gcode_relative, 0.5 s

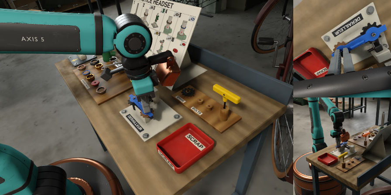R 477 18 884, 0 0 -100, -3 100 0, 7. Camera 444 -429 1291, 7 77 -64, 96 -22 -15

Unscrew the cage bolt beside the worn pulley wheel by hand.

G91 G1 X-0.4 Y0.0 Z0.6 A-0.1 B-0.2 C59.5 S0.0
